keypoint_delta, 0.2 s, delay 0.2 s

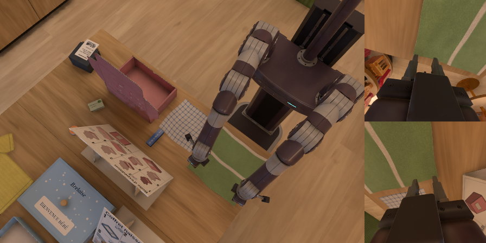R 117 1287 312, 0 100 1, -72 1 -69, 37. L 294 1290 159, 0 100 0, 52 0 86, 37. Base. Camera 1355, 3 93 37, 100 -4 0

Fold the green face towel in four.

R491527491496501503507501493 L494523499504500495492500503 B500500500
